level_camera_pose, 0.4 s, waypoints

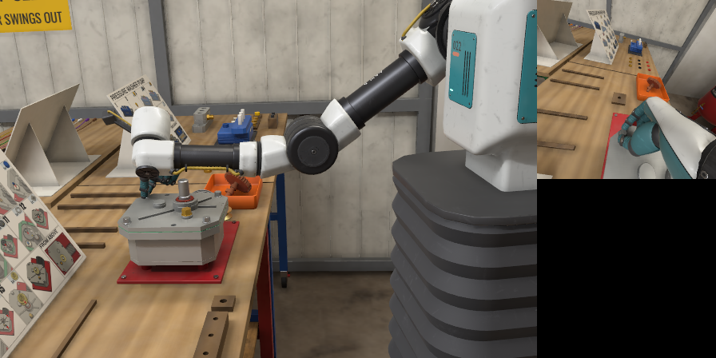R -290 425 1191, -38 92 13, 32 -1 95, 1, tips 15 36 124, 16 59 125, 7 45 63, -10 43 56, -22 42 51. Base. Camera 1442, -1 32 95, 100 4 0
R427606548462592513532499595001t500500500i500500500m500500500r500500500l500500500 B500500500

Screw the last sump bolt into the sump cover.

R427606548461591512529499596005t499496500i499503500r500499500l501500500 B500499500
